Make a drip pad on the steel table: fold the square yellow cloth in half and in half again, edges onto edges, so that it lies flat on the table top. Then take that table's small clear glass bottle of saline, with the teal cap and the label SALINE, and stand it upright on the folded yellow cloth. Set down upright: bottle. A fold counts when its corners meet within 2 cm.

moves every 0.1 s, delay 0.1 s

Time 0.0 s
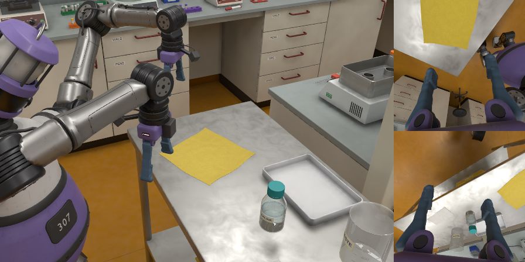C533 R479650444500600500535500594100e422609390 L484648544500600500466500406100e417606586

hold
L500500501
L500501503499500500500
L501503508498500499500
L502505513497500499500
L502507517496500499500
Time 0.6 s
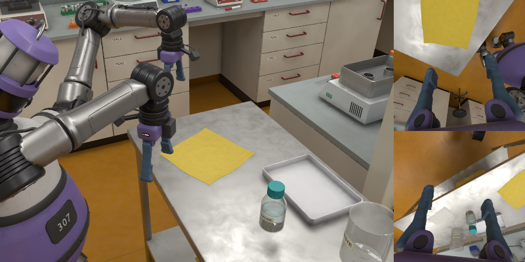C533 R479650444500600500535500594100e422609390 L484649545501600499465499406100e417608588

L502510521495500499500e494518515
L503515523494501499500
L504519522494502499500
L505523521494503499500
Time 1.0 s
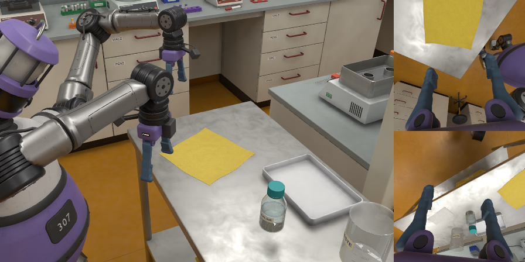C533 R479650444500600500535500594100e422609390 L485653554502600490465492407100e414617595

L506527518493505500500e503537519
L507531513493507500500e508542518
L510534506493509500500e511542514
L512536499494511499500e516541510
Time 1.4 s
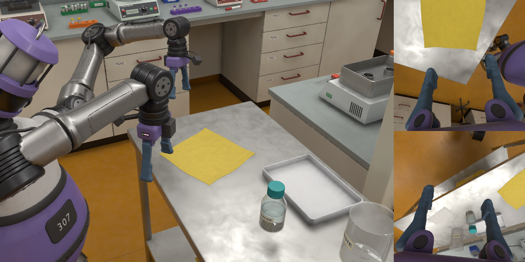C533 R479650444500600500535500594100e422609390 L488665562502598479458482411100e415633603

L514535492495513499500e520541507
L515533484496515499500e526538502
L517531477497517498500e529534498
L518527472499518497500e532528494
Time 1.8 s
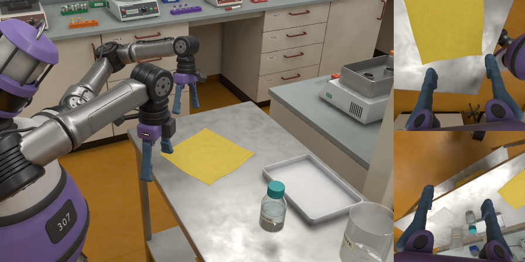C533 R479650444500600500535500594100e422609390 L494680559498595470441475423100e424650606

L518522469500519496500e534522491
L517517467502519496500e535519487
Re500500499 L516513466503519495500e534512485
L515509466504518494500e532505484
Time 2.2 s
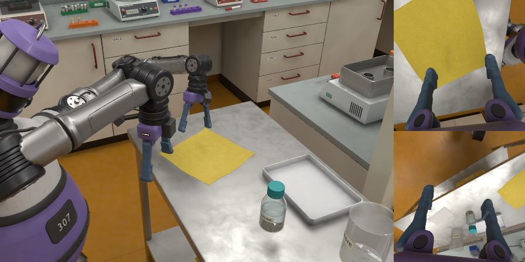C533 R479649444500600500535500594100e422609390 L502690545494596471420478444100e440661602

Re500501500 L515504466505519493500e531499482
L512502470506517494500e527497483
Re500501500 L510499477506514494500e522495485
L508499480506512494500e518492485
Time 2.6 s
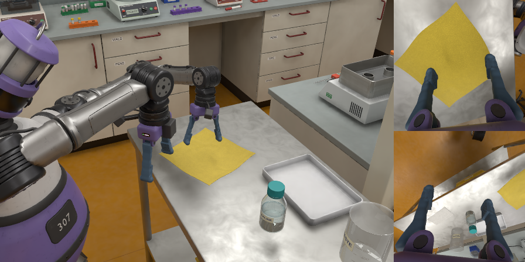C533 R479650444500600500535500594100e422609390 L508693532496598480407489466100e453662594

L507497484505510495500e514492488
L506497488504507496500e510492491
L504498492503505497500
L502499495
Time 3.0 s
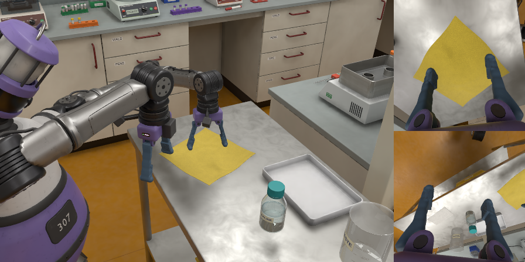C533 R479650444500600500535500594100e422609390 L511692524501599489402499480100e460658589

L501500498500501500500
hold
hold
L500512500
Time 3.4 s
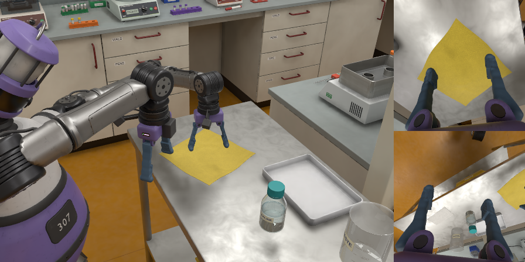C533 R479650444500600500535500594100e422609390 L512692523501599490401500483100e461658588

L500524500
L500528501500500499500
L500526500
L499516500
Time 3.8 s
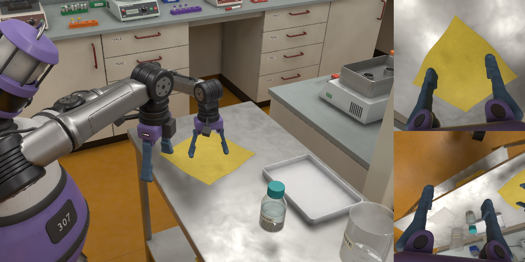C533 R479650444500600500535500594100e422609390 L512700523502599490401500483100e460660589

hold
L500500500
hold
L500501500
L500506500
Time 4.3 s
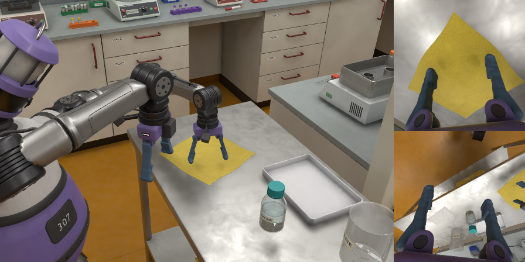C533 R479650444500600500535500594100e422609390 L512704523502599490401501483100e459661589

L500510500500500501500
L501510499
L501507499
hold
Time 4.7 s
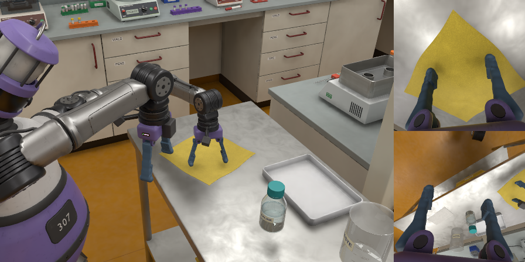C533 R479650444500600500535500594100e422609390 L512708523501599490401500483100e459662589

hold
L500502500
L500504500
L500504500
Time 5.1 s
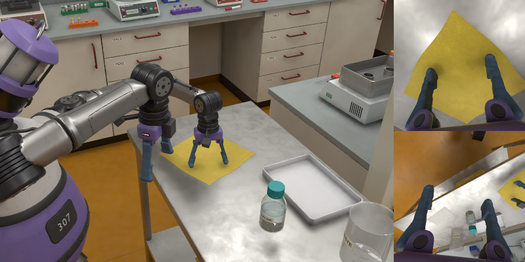C533 R479650444500600500535500594100e422609390 L512709523502599490401500483100e459662589

L500503499
L503503492500498500500
L506503484500495500500
L508503477500493500500
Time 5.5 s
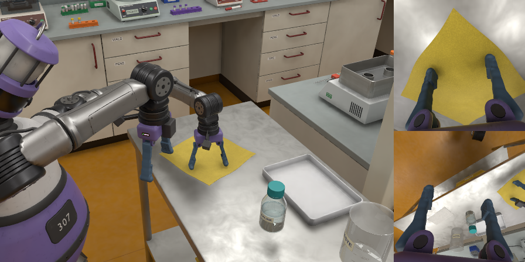C533 R479650444500600500535500594100e422609390 L512710521502599490402500482100e460663588

L510504473500491500500
L511504470500490500500
L511505470500490500500
L509505474500491500500
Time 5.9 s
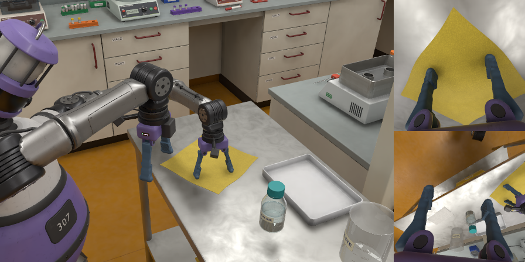C533 R479649444500600500535500594100e422609390 L516710510503599490405500469100e468663580

L507505480500494500500
L504505489500497500500
hold
hold
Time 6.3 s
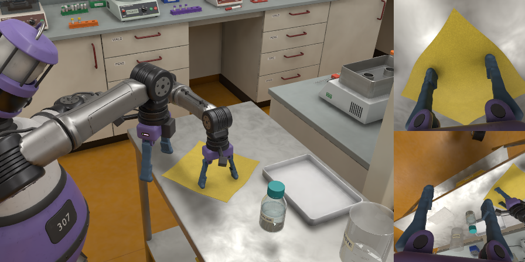C533 R479650444500600500535500594100e422609390 L519710502504599491408500460100e473663574

hold
R514513510506514502487 L500493499
R526526521511528504474 L501482500500500500494
R531532525513533505500 L507477504499503500495
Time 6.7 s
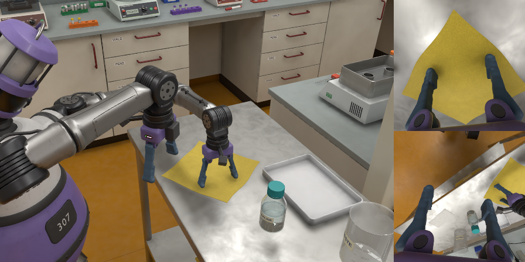C533 R483653447498600506548496588100e424611391 L519708502504599491408500460100e473663573

R530530524514534504461 L510480509499508500481
R530529524514534504500e514520509 L516487514500515500500
R531529524514534504487 L522495518500520500472
R532530524513534504500 L524500521499523500500
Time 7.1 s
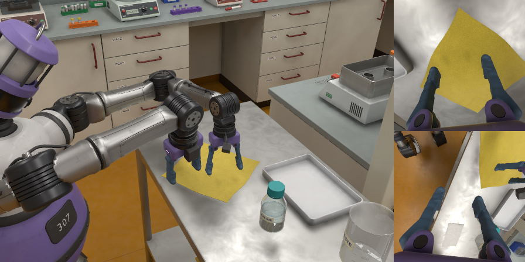C533 R496666458499596527585487551056e431621396 L525701506502599489403500476076e474661573

R532530524513533504486 L524501522499524500486
R532530524514534504500 L525501522499523500500e503497495
R532530523514534504490 L525501521499523500485
R530531521513532503500 L525501522499523499500
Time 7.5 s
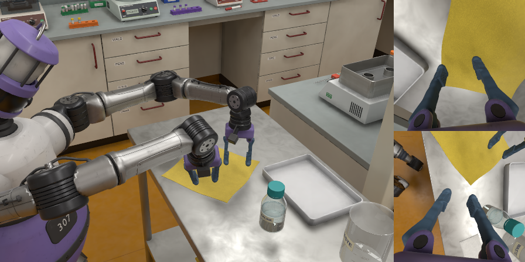C533 R510680468510590543599488500031e436630400 L536701516497599487401499511049e475661572

R527533520512531503500 L525501522499524499485
R524537518512530503500 L526501522499524499500
R521538515511526502500 L524501520500522499500
R513525508507515501500 L514501512500513499500
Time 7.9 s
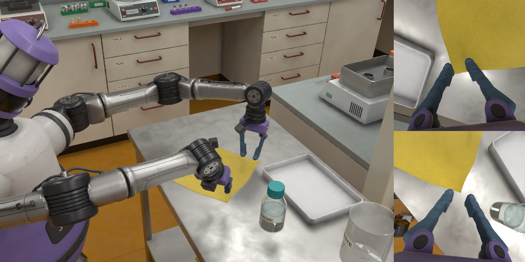C533 R521695476527583550590498456026e440639404 L547702526493599487411500545026e478660566

R504509502502505500500 L504500504
hold
hold
hold
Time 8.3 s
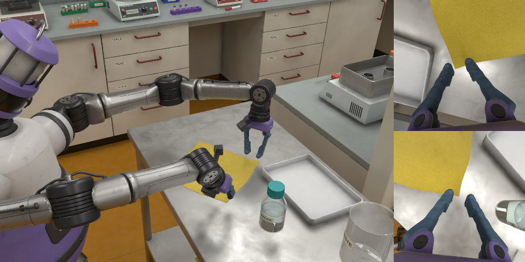C533 R523699478530581550585500448026e441643405 L549702528493599488414500552026e479660563

hold
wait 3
R503508509 L504508499
R505516516 L506516497
R504519517 L505517498
